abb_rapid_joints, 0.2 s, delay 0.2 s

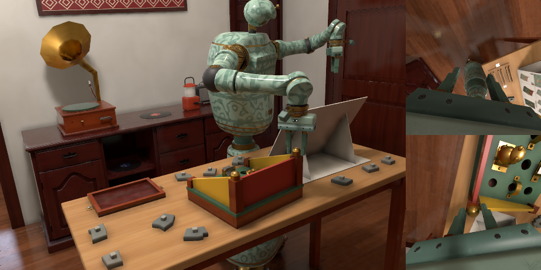R joints 64 77 -61 84 117 -105 126, 437 -544 169, -1 0 -100, -100 -3 1, 35. L joints 94 69 -68 120 151 -137 -53, 390 322 323, 0 0 -100, 37 -93 0, 62. Torso joints 338. Base. Camera 731 -1595 555, -50 82 -29, 86 51 -6
T_ROB_R: MoveAbsJ [64.3,77.4,-61.0,84.3,116.5,-104.9,126.4], vmax, fine, tool0;
T_ROB_R: g_MoveTo 35.2;
T_ROB_L: MoveAbsJ [94.1,68.7,-68.0,120.3,151.0,-136.9,-53.4], vmax, fine, tool0;
T_ROB_L: g_MoveTo 62.1;
Set_torso [337.7];
Set_base [0.0,0.0,0.0];

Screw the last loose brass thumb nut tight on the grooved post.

T_ROB_R: MoveAbsJ [60.9,77.0,-56.7,84.1,116.4,-106.1,74.5], vmax, fine, tool0;
Set_base [0.1,0.2,0.0];
